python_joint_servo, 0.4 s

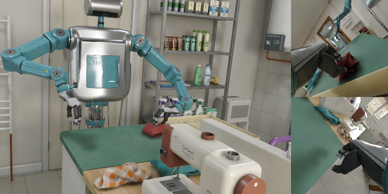R joints 51 61 -69 113 41 -53 43, 465 -251 982, 0 0 -100, 96 29 0, 36, tips 15 22 124, 21 72 126, 4 72 126. L joints 23 53 -47 76 141 -57 -109, 396 237 908, 13 -54 -83, -20 81 -55, 29, tips 15 -25 125, 21 -68 125, 4 -68 125. Torso joints 429. Base. Camera 1821 -576 1417, -87 44 -21, 44 90 7
right.servo_j([0.888, 1.058, -1.196, 1.974, 0.723, -0.933, 0.748])
right.gripper.move(0.036)
right.move_thumb(0.015, 0.022, 0.124)
right.move_index(0.021, 0.072, 0.126)
right.move_middle(0.004, 0.072, 0.126)
left.servo_j([0.400, 0.924, -0.816, 1.321, 2.469, -0.993, -1.901])
left.gripper.move(0.029)
left.move_thumb(0.015, -0.025, 0.125)
left.move_index(0.021, -0.068, 0.125)
left.move_middle(0.004, -0.068, 0.125)
torso.move(0.429)
base.move(0.000, 0.000, 0.000)

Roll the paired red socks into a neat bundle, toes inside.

right.gripper.move(0.035)
right.move_thumb(0.015, 0.021, 0.125)
right.move_middle(0.004, 0.072, 0.125)
left.servo_j([0.401, 0.940, -0.815, 1.338, 2.465, -0.988, -1.889])
left.gripper.move(0.030)
left.move_thumb(0.015, -0.024, 0.124)
left.move_index(0.021, -0.070, 0.126)
left.move_middle(0.004, -0.069, 0.125)
